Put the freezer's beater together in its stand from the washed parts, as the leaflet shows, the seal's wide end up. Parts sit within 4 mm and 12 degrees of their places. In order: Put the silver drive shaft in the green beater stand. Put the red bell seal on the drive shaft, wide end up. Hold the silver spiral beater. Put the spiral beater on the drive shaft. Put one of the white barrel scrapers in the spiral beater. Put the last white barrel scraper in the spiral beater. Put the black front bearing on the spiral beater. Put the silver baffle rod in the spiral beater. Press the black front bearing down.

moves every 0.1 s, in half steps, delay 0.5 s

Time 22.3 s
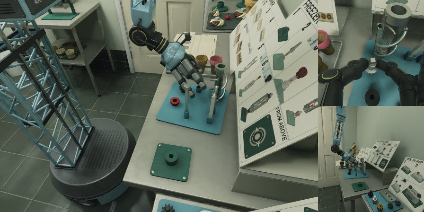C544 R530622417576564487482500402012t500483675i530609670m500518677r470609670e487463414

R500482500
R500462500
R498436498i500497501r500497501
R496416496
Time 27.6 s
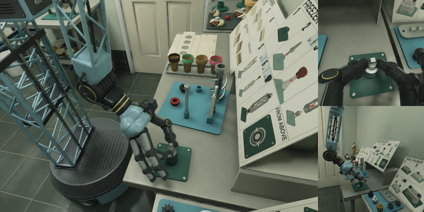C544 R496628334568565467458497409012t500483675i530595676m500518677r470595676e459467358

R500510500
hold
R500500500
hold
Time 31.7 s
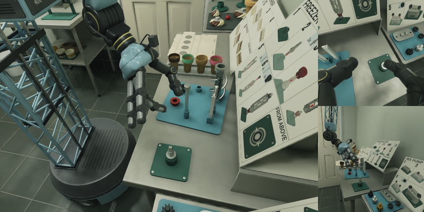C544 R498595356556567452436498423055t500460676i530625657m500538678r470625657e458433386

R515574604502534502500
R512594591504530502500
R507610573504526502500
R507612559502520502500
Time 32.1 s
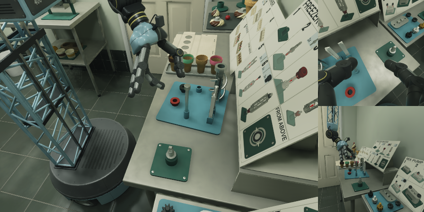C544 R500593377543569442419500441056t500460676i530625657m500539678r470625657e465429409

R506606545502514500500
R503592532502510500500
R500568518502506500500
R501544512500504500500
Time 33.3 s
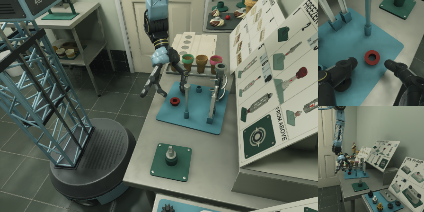C544 R503633406520571433404500472056t500460676i530625657m500539678r470625657e492469433

R504524478
R506524476
R506520480
R505516484
R501510492
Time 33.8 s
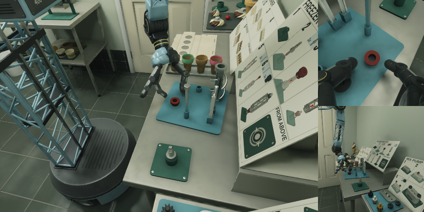C544 R504634406520572433404500472056t500460676i530625657m500539678r470625657e492470433

R500504496
hold
hold
Rt500503500m500497500
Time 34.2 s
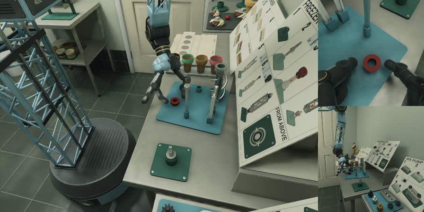C544 R505639401520572433404500472056t500460676i530625657m500539678r470625657e493475430

Rt500505500m500495500
hold
Rt500505500m500495500
Rt500505500m500495500
Rt500505500m500495500
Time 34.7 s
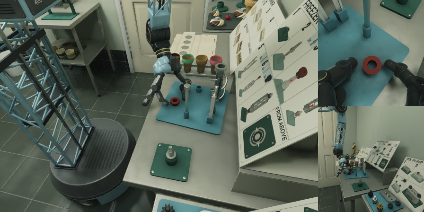C544 R505640400520572433404500472056t500460676i530625657m500539678r470625657e493475430

Rt500505500m500495500
Rt500505500m500495500
Rt500505500m500495500
Rt500501499m500497499
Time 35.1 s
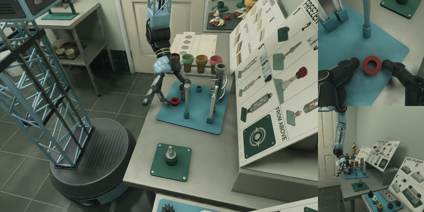C544 R505640400520572433404500471045t500465676i530625657m500533678r470625657e493475430

Rt500503499i500498502m500493498r500498502
Rt500506498i500493506m500489496r500493506
R500494500t500507498i500492507m500489497r500492507
R500484500t500508498i500492507m500489497r500492507
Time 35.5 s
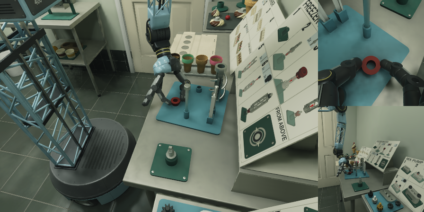C544 R505639400520572433404500471035t500470676i530625657m500529678r470625657e493475430

R500474500i500492506r500492506
R498466500t500508498i500492506r500492506
R498466500i500493505r500493505
R500470500
R500482500
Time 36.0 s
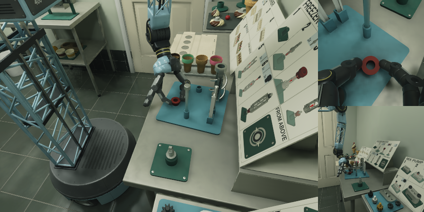C544 R505639400520572433404500471033t500470675i530618663m500526677r470618663e493474430

hold
hold
hold
R498484498
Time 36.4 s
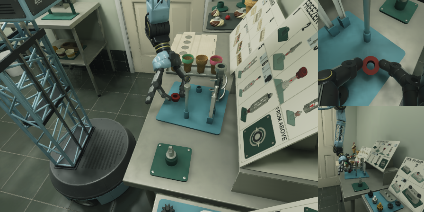C544 R505632400520572433404500471031t500471675i530609669m500526677r470610669e491468429

R499464494500498500500
R497438486
R496418478500496500500
R497400470500494500500
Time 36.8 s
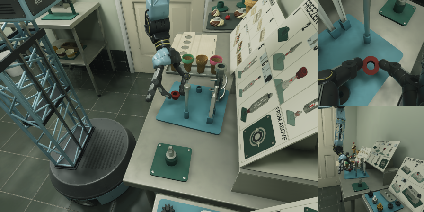C544 R505631400520572433404500471030t500472675i530608670m500526677r470608670e490467429

R494392461502492500500
R491394447502490500500
R490404433500486500500
R489432419500484500500
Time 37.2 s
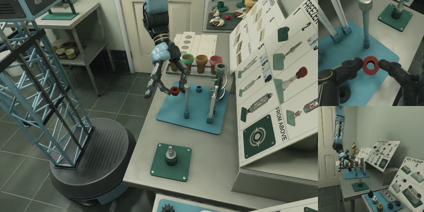C544 R505622398521572433404500470030t500472675i530608670m500525677r470608670e488460428

R488464411500482500500
R485506400500480500500
R485536396500478500500
R486558394500478500500
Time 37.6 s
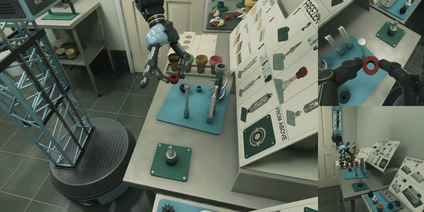C544 R503601389525572436407500464030t500472675i530608670m500525677r470608670e476439424

R485566396500478500500
R485568396502478498500
R485566398502478498500
R486556408502480498500
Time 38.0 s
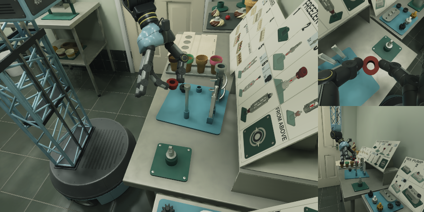C544 R501596371533572439412500452030t500472675i530608670m500525677r470608670e467430412

R489542421500484498500
R493526441500488498500
R496516461500490500500
R498508480
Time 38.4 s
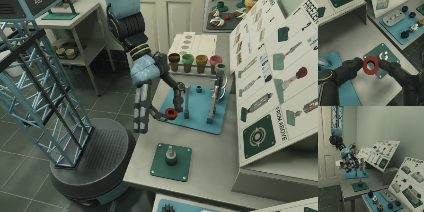C544 R498609350541573445420500439030t500472675i530608670m500525677r470608670e467441390

hold
hold
hold
hold
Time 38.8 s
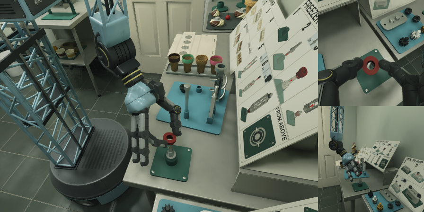C544 R496617335547573450427500431030t500472675i530608670m500525677r470608670e462450372

R502500500
R502504500
R504508498
R504510498
R502510498
R500510500
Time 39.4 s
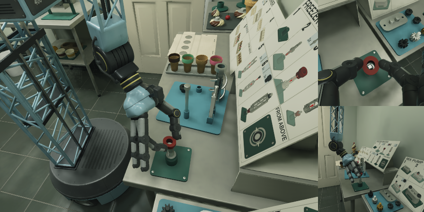C544 R496617334548573451428500430030t500472675i530608670m500525677r470608670e460451369

R500512500
R500512500
R500512500
R500510502
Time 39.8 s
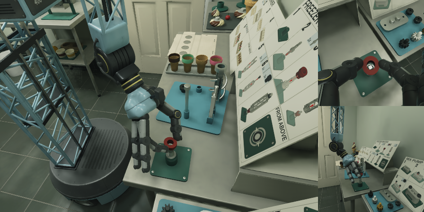C544 R497619333548573451428500430030t500472675i530608670m500525677r470608670e461453369

R500510502
R500512500
R500512500
R500512500
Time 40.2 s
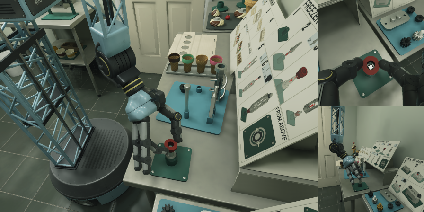C544 R497621333548573451428500430030t500472675i530608670m500525677r470608670e462455368

R500510500e508510503
R500512500
R500512500
R498512500
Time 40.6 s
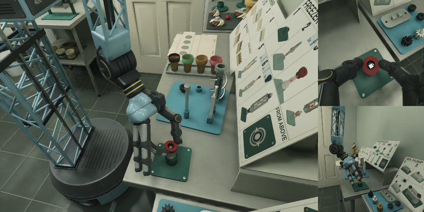C544 R497623333548573451428500430030t500472675i530608670m500526677r470608670e463457367

R498510500
R500510500
R500512500
R500512500
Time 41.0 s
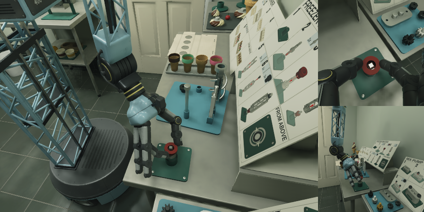C544 R497626333548573451428500430033t500471675i530608670m500527678r470608670e464460368

R500512500
hold
R500498500
hold
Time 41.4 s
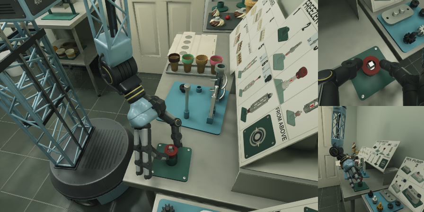C544 R497628333548573451428500430033t500471675i530608670m500527678r470608670e464462367

hold
R500500500
hold
hold
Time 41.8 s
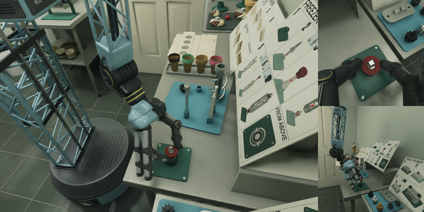C544 R497630333548573450428500430033t500471675i530608670m500528678r470608670e465464366

Rt500507498i500499501m500489497r500499501
Rt500503499m500496499
Rt500499500i500499500m500501500r500499500
Ri500501500r500501500
Rt500499500
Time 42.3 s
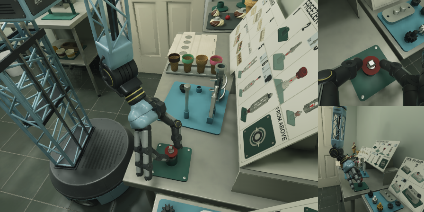C544 R497630333548573451428500430033t500471675i530608670m500528678r470608670e465464366

Rt500499500m500501500
Rt500498500m500502500
Rt500493500i500505497m500506500r500505497
Ri500510493r500510493
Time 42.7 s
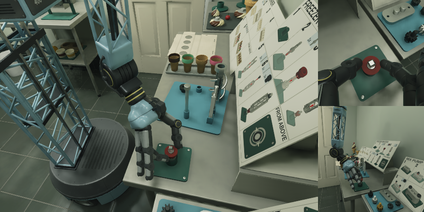C544 R497630333548573451428500430036t500470676i530605672m500529678r470605672e465464366

Ri500511492r500511492
R500500500t500498500i500510491
Ri500505495r500505495
Ri500505496r500505495
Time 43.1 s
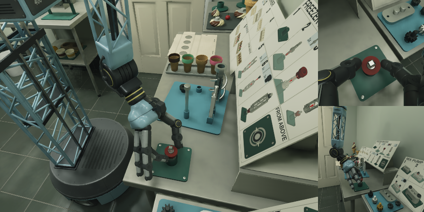C544 R497630333548573451428500430039t500468676i530608670m500531678r470608670e465464366

Ri500507494
Rr500507494
hold
Rr500504497
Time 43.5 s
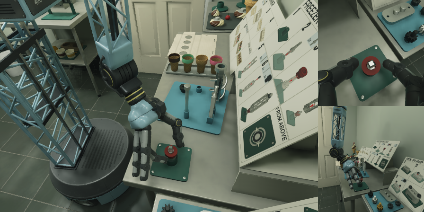C544 R497630333548573451428500430050t500463676i530618663m500535678r470619662e465464366

Rr500503497
R500494500
R502476502
R505454509t500497500m500503500
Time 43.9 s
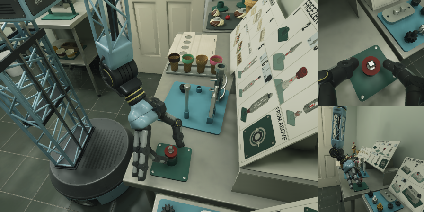C544 R497630333548573451428500430050t500463676i530624658m500535678r470620661e465464366

R512432523t500494500m500506500
R523418538498502498500
R537412560498504498500
R549418579498504498500
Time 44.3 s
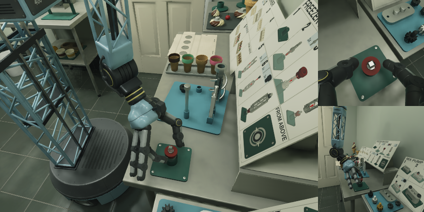C544 R497629333548573451428500430050t500463676i530625657m500535678r470624657e465464366

R556428591496504498500
R559442598496504498500e526452613
R563452602496504498500e528462615
R565458604496504498500
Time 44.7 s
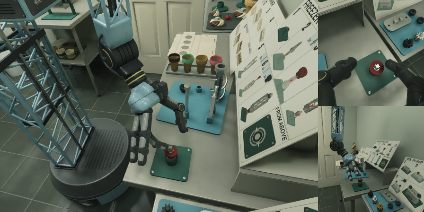C544 R501613341548572450428500431060t500458676i530625657m500541678r470625657e463448376

R564466608496506498500
R566474609496506498500
R568482611494504497500
R568488611494504497500
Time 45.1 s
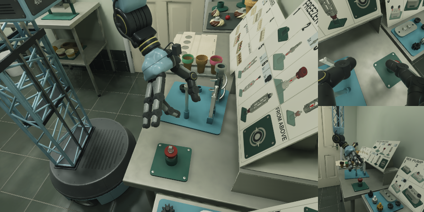C544 R511601357548570447426500433061t500457676i530625657m500541678r470625657e465438391

R568498609496504498500
R565508604496506496500
R556518591
R543522574496502498500
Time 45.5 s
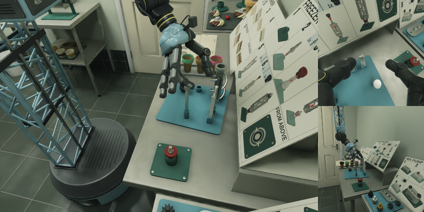C544 R526594382548568444424500435061t500457676i530625657m500541678r470625657e471434418

R532518549
R519514530498502498500
R509506513
hold
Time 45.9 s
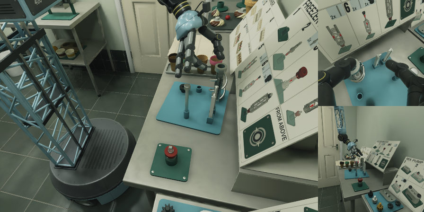C544 R538595400547565441422500438061t500457676i530625657m500541678r470625657e475437431

hold
R498500498
hold
hold
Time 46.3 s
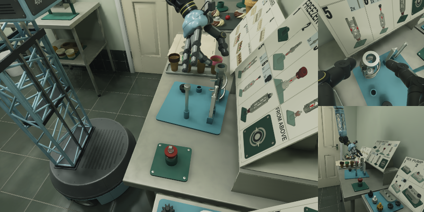C544 R544598410547564439421500439061t500457676i530625657m500541678r470625657e480443440

R505510492
R511520485
R516530479
R516530479
R512526483
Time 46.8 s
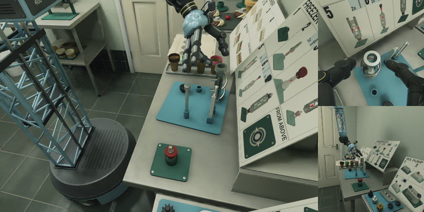C544 R544598410547564439421500439061t500457676i530625657m500541678r470625657e480443439

R509522487
R505514492
hold
hold
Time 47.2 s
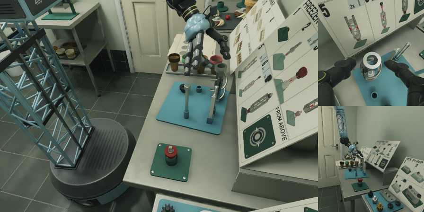C544 R546602408547564439421500439061t500457676i530625657m500541678r470625657e482447438

hold
hold
Rt500503500m500496500
R500500500t500505500m500495500
